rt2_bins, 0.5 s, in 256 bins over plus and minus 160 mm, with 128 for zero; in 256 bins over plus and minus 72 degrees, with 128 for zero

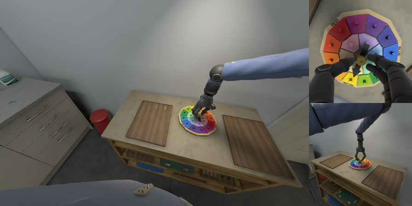R 742 -124 80, 0 0 -100, -62 79 0, 34, tips 0 -29 177, 15 27 178, -15 27 178. Base. Camera 134 24 714, 66 25 -70, 35 -94 0

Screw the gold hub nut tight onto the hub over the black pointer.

0 128 130 128 128 128 225 198 128 128 128 128 128 128 128 128 128 128 128 128
